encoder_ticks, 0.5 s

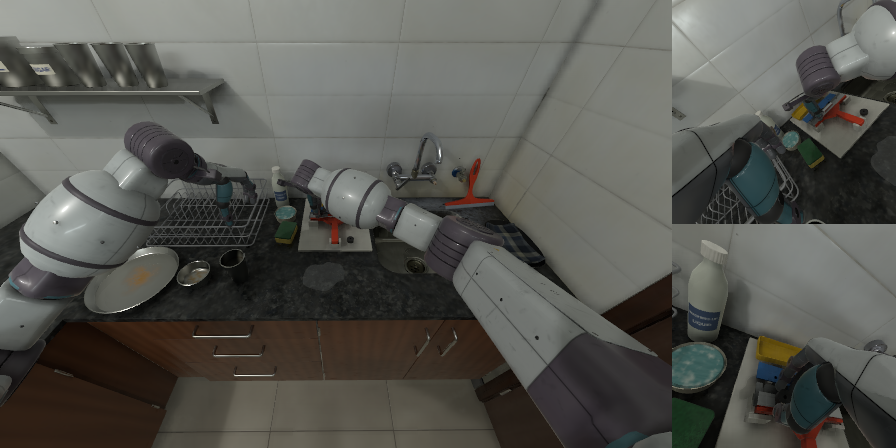R joints 85 10 -73 68 28 -82 75, 888 66 76, 0 0 -100, 95 -32 0, 19, tips 22 39 153, 33 78 155, 9 79 154. L joints 58 49 -24 116 52 -88 23, 689 275 244, 0 0 -100, -97 26 0, 87, tips 22 -5 153, 30 -111 155, 6 -112 154. Torso joints 508. Base. Head 0 42. Camera 180 0 644, 74 0 -67, 0 -100 0
3021,2160,1217,2827,2369,1115,2902,19,22,39,153,33,78,155,9,79,154,2712,2602,1770,3372,2644,1045,2314,87,22,-5,153,30,-111,155,6,-112,154,508,0,0,2048,2047,2527

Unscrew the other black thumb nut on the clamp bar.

3033,2242,1202,2851,2588,1376,2433,3,22,51,150,32,72,152,9,72,152,2711,2602,1770,3371,2644,1046,2313,87,22,-4,153,30,-111,155,6,-111,154,508,0,0,2048,2046,2527
